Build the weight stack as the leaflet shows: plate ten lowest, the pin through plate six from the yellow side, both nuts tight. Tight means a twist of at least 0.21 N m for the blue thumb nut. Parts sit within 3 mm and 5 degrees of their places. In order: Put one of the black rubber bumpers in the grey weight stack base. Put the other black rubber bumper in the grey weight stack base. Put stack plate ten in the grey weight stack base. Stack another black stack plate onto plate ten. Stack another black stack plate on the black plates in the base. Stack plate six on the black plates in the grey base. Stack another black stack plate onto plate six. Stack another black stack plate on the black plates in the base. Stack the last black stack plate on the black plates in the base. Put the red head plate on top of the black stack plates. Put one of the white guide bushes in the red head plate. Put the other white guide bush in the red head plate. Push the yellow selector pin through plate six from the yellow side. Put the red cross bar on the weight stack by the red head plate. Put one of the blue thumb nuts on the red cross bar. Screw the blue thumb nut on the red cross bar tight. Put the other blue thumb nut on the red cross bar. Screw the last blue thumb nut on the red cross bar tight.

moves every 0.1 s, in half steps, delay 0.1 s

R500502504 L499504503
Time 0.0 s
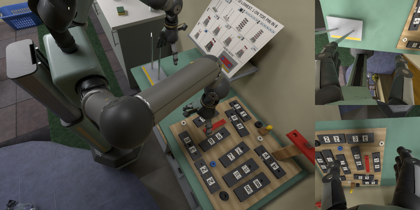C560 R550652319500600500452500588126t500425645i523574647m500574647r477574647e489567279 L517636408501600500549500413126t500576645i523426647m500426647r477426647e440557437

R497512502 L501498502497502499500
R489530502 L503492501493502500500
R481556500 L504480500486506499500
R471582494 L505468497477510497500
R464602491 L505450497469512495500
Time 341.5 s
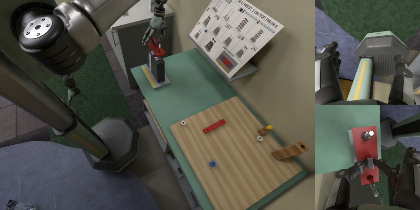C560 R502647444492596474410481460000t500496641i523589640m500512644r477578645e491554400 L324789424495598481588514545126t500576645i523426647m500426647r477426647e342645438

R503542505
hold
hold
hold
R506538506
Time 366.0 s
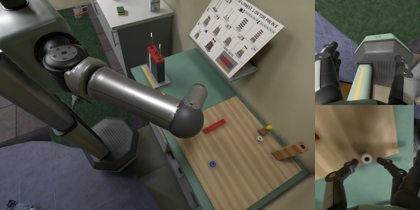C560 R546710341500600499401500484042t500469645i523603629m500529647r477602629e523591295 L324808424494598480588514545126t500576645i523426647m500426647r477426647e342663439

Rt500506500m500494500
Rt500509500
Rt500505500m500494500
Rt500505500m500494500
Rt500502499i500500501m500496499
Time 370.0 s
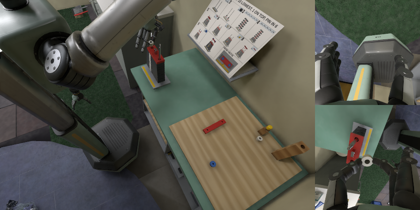C560 R492630433501600500435501424022t500479645i523586642m500518646r477582644e506538369 L324808424495598480588514545126t500576645i523426647m500426647r477426647e342663438

R485484614501482502500
R490490604500484500500
R496498582500486500500
R501502553502492499500
R502502527
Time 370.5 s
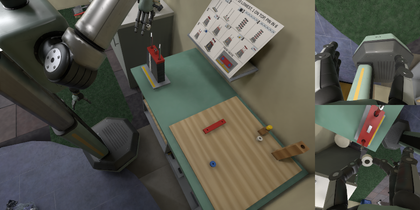C560 R489626458500600500448500415022t500479645i523586642m500518646r477582644e490540388 L324808424495598480588514545126t500576645i523426647m500426647r477426647e342663439

hold
hold
hold
hold
R508508505498500501500
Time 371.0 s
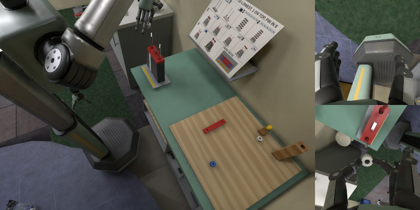C560 R489626459501600501448501415022t500479645i523586642m500518646r477582644e490540388 L324808424494598480588514545126t500576645i523426647m500426647r477426647e342663439

R514516501497500502500
R522524494495500503500
R524530493493500504500
R520532498
R511532503
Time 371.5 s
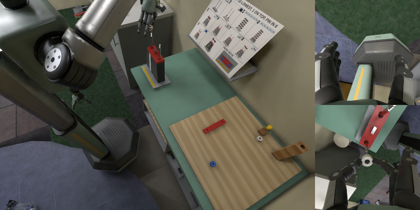C560 R493631457498600497448497415022t500479645i523586642m500518646r477582644e492544389 L324808424494598480588514545126t500576645i523426647m500426647r477426647e342663439

R505530504498500501500
R500530504
R501530506
R502532503502500503500
R502530503508502514500
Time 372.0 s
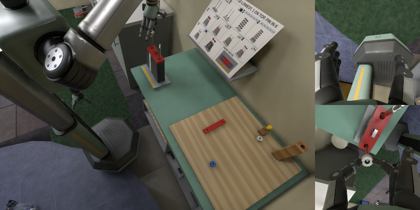C560 R494638457498600497448496414022t500479645i523586642m500518646r477582644e494548390 L324808424495598480588514545126t500576645i523426647m500426647r477426647e342663439

R505530504514502524500
R508530502521502534500
R508528502525502541500
R508528502527502545500
R505530501523502542500
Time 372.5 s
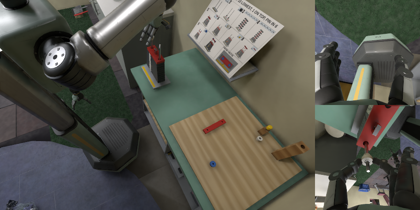C560 R494645456470594514448496415022t500479644i523586642m500518646r477582644e513560375 L324808424494598481588514545126t500576645i523426647m500426647r477426647e342663439

R505536504518502534500
R503546505513502522500
R501556506504500507500
R502560508497500495500
R502550508495500491500
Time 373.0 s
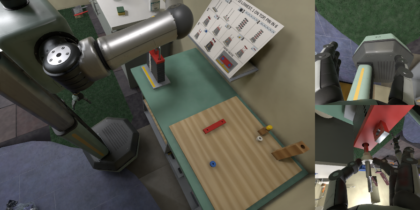C560 R495656456453585524448495415022t500479644i523586642m500518646r477582644e519573370 L324808424494598481588514545126t500576645i523426647m500426647r477426647e342663438

R504536507497500495500t500509497m500486495
R504522507m500485495
R503518505499500498500
Rm500483494
Rt500508498
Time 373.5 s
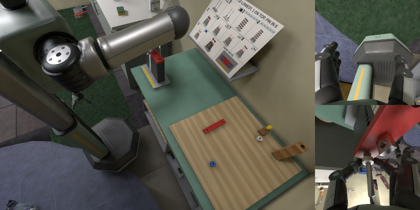C560 R495661456455587523448496414022t500480644i523586642m500519646r477582644e518574372 L324808424495598481588514545126t500576645i523426647m500426647r477426647e342663438

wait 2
R503512505
R503508505
R501504506
R501500506
R502498508
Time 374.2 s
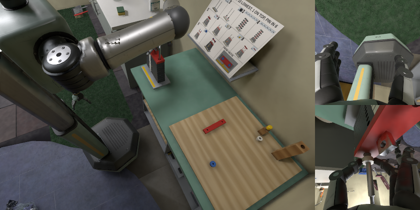C560 R495661456455587522448495415022t500480644i523586642m500519646r477582644e518574372 L324808424494598480588514545126t500576645i523426647m500426647r477426647e342663439

R503498510
R502498511
R502500511
R499502510
R496502509t500506498m500484494
R497502507m500484495
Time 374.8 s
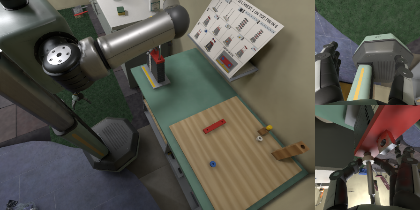C560 R495661457456587522448495415022t500481644i523586642m500520647r477582644e517573372 L324808424494598481588514545126t500576645i523426647m500426647r477426647e342663439

R496502505t500505499m500485495
R498502504
R501502502
R503502505
R504504507m500488496
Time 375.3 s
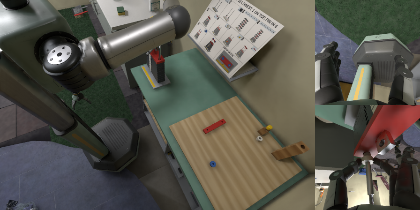C560 R495661456456587522448495415022t500479645i523586642m500519647r477582644e518573372 L324808424494598480588514545126t500576645i523426647m500426647r477426647e342663438

R505504509t500506498m500489496
R504504511t500505498
R503504512m500490497
R500504512i500503498m500488497r500500499
R499504510t500504499m500485495
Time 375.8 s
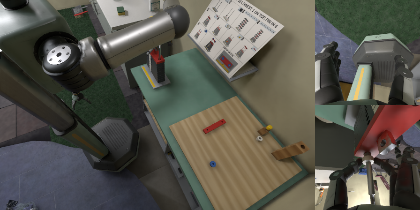C560 R495661457456587522448495415023t500481644i523586642m500521647r477582644e517574373 L324808424494598480588514545126t500576645i523426647m500426647r477426647e342663438

R498504508t500505499m500483494r500499500
R497504507i500502499r500496502e510482478
R496504505m500485495
R498504504
R502504503t500506498
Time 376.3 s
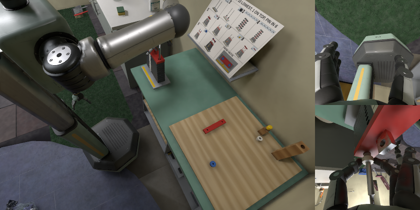C560 R495661456456587522448495415022t500480645i523588640m500519646r477579645e518573372 L324808424494598480588514545126t500576645i523426647m500426647r477426647e341663439

hold
R505506504
R505506509t500506498m500488496
hold
R503504510
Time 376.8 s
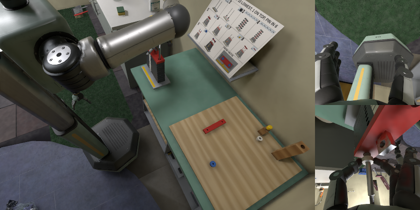C560 R495661456456587522448495415022t500480644i523589640m500520647r477578645e517573372 L324808424495598481588514545126t500576645i523426647m500426647r477426647e341663439

R502506511
Rm500485495
R500508507
R500510507m500484494
Rt500506498m500484495
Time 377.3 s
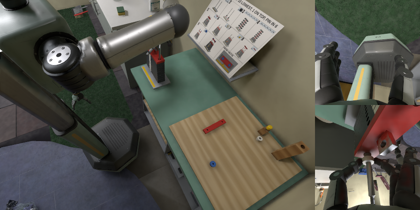C560 R495661457456587522448495415022t500481644i523589640m500520646r477578645e517573373 L324808424494598481588514545126t500576645i523426647m500426647r477426647e342663439

hold
R501508506t500507498m500483494
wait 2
R501504506
R501500506
R501498506502500496500
R500498507505500492500
R500500507504500491500
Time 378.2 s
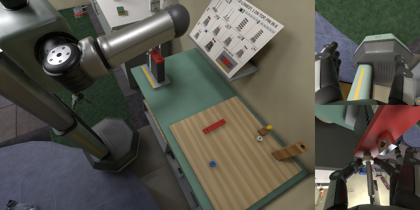C560 R495661456457587523448497415022t500481644i523589640m500520646r477578645e518572371 L324808424494598480588514545126t500576645i523426647m500426647r477426647e341663439

R502502508504500491500
R502506508
R502510508
R502512508
R502512508499500503500
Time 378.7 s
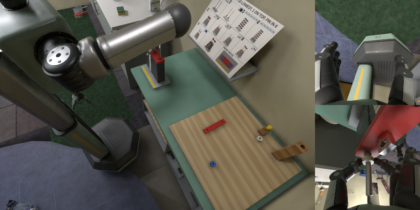C560 R495661456461589525448502414022t500480644i523589640m500520646r477578645e518572371 L324808424494598480588514545126t500576645i523426647m500426647r477426647e341663439

R502512508497500507500
R502512508495500508500
hold
hold
hold
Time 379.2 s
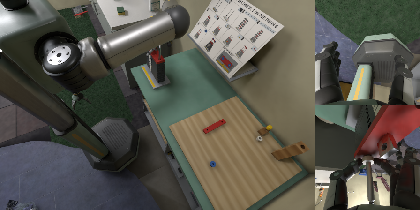C560 R495663456458588523448498414022t500481644i523589640m500520646r477578645e518573372 L324808424494598480588514545126t500576645i523426647m500426647r477426647e341663439

Rt500503499m500492498
Rt500501500m500500501
Rt500499500m500501500
hold
Rt500498500m500500499
Rt500497500
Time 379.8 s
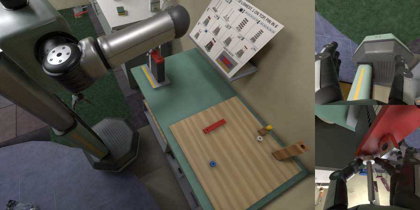C560 R495663457458588523448498414025t500480644i523589640m500523647r477578645e518573372 L324808424494598480588514545126t500576645i523426647m500426647r477426647e341663439

Rt500493500i500501499m500504499r500502499
Rt500487501i500507495m500508500r500513493
Rt500486501i500510492r500518489
Rt500487500m500504500r500518488
Rt500495500i500507494r500513491
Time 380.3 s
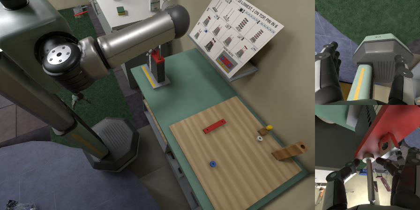C560 R495663457458588523448498414043t500469645i523595635m500530647r477591638e518573372 L324808424494598480588514545126t500576645i523426647m500426647r477426647e341663439

Rt500501500r500508494
Rr500505496
hold
Ri500504496
hold
R504500502i500504496
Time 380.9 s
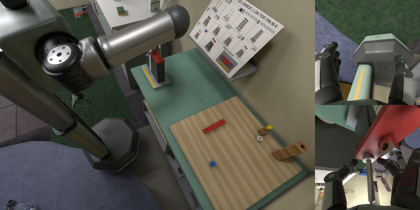C560 R495663457458588523448498414044t500468645i523599632m500530646r477602630e518573372 L324808424494598480588514545126t500576645i523426647m500426647r477426647e341663439

R507492500
R514476496i500504496
R521462492
R523446479t500501500i500503497m500498500
R518434461496500498500t500505499i500502499m500493498r500499501
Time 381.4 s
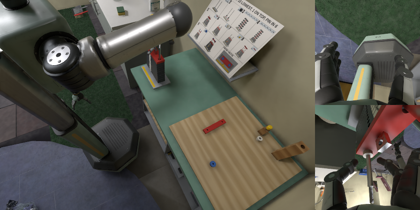C560 R498654453458588523448498414044t500468645i523599632m500530646r477602630e519568367 L324808424494598480588514545126t500576645i523426647m500426647r477426647e341663439

R513424441496500493500t500501500i500503497m500498500r500500499
R510422427495500491500i500504496m500501500
R512424416495500491500i500503497m500503501r500501499
R516428406493498492500e506434389
R523444402492498491500r500503498
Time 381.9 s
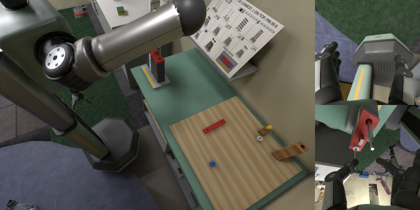C560 R502633432465591521448499415041t500470645i523603629m500528646r477600632e523553347 L324808424495598480588514545126t500576645i523426647m500426647r477426647e341663439

R531462400492500491500r500503497
R542488400493500492500r500502498
R552512401493500492500
R558536409492500491500
R561554419492500491500e498510419
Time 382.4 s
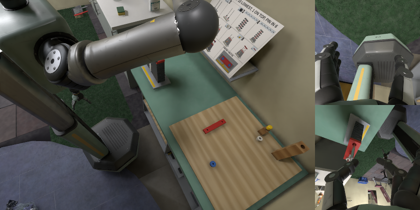C560 R513631404473595516447499415041t500470645i523603629m500528646r477603629e524550324 L324808424494598481588514545126t500576645i523426647m500426647r477426647e341663439

R563566430492498491500
R563574434492498491500
R564578436494500490500
R565580437494500490500e504546437
R563578439494500490500
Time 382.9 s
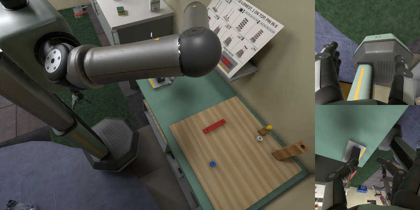C560 R530650385481598511448499414041t500470645i523603629m500528646r477603629e526558314 L324808424494598480588514545126t500576645i523426647m500426647r477426647e342663439

R564576436494500490500
R565570433494500490500e495546433
R562566428495502491500e491544435
R561562423494502490500e488540433
R560556422494500490500e485538432
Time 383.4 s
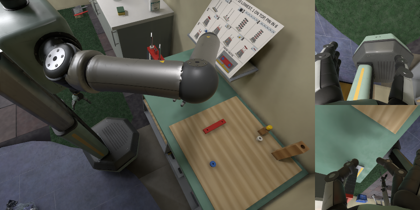C560 R547668365489599506448499415041t500470645i523603629m500528646r477603629e526570305 L324808424494598481588514545126t500576645i523426647m500426647r477426647e341663439

R558554418494500490500
R559554416494500490500
R555556418494500490500e479534438
R550560421495500491500e479538438
R542554435496500493500e482532450
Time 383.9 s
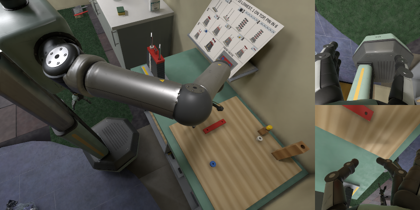C560 R562683342497600501448499414041t500470645i523603629m500528646r477603629e524579295 L324808424494598480588514545126t500576645i523426647m500426647r477426647e342663438

R533538457498500492500
R519524477
hold
R501504502
hold
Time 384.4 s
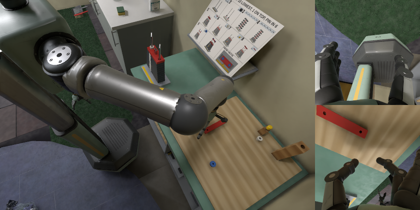C560 R567689335500600500448500414041t500470645i523603629m500528646r477603629e523582293 L324808424495598480588514545126t500576645i523426647m500426647r477426647e342663438

hold
B501497501
B502490506
B504478512
B506466518
B510454527
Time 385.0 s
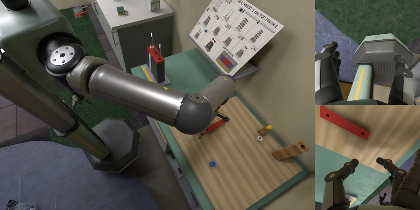C560 R572689335500600500450500414041t500470645i523603629m500528646r477603629e529582290 L327808420494598480587514547126t500576645i523426647m500426647r477426647e345664432

B514444534
B512442532
L502510508 B511441531
R504506507498500501500 B510441531
B510439531
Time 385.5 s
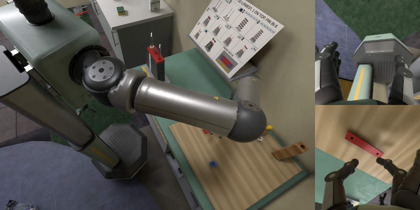C560 R598689339500600500461500408041t500470645i523603629m500528646r477603629e563582291 L345807394497598480581514557126t500576645i523426647m500426647r477426647e363664406

B512441531
B510448528
B508458523
B506468518
B505478513
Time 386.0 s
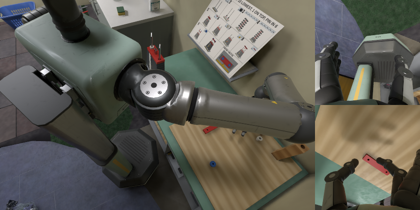C560 R623690343500600500470500404041t500470645i523603629m500528646r477603629e592581292 L366807372499598480574514565126t500576645i523426647m500426647r477426647e381664387

L494514501 B503488507
hold
hold
hold
R507506503 L503504501
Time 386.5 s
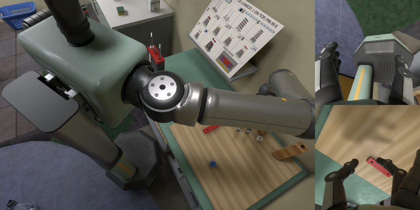C560 R626688345500600500472500404041t500470645i523603629m500528646r477603629e595582294 L368808368500598480573514567126t500576645i523426647m500426647r477426647e383664386

hold
L498504501
hold
hold
hold
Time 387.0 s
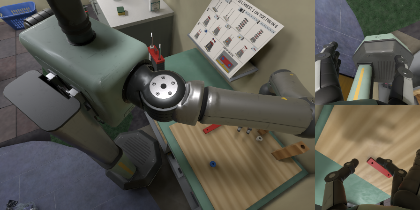C560 R626689345500600500472500404041t500470645i523603629m500528646r477603629e595582294 L369808369500598480573514567126t500576645i523426647m500426647r477426647e382663387

hold
R508506493500510500500
R515508479500522500500
R529512459500540500500
R541516445500554500500
R550520435500564500500
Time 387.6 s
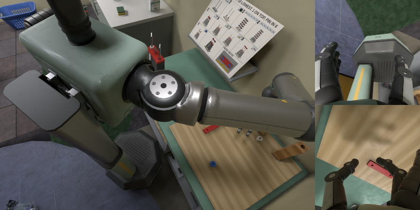C560 R631690339500600500452500412041t500470645i523603629m500528646r477603629e594583290 L369808369500598480573514567126t500576645i523426647m500426647r477426647e382663387

R551520434500568500500
R556522434500570500500
R560524441500570500500
R563528457500570500500
R564530475500566500500
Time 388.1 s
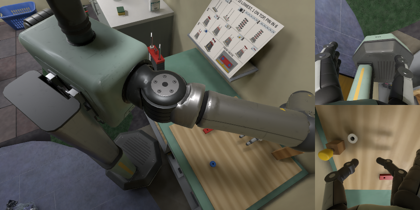C560 R646696321500600501409500459041t500470645i523603629m500528646r477603629e594588290 L369808369500598480573514567126t500576645i523426647m500426647r477426647e382663387

R552524497499552498500
R536518509499534498500
R519512512500518500500
R510506508
L498506501
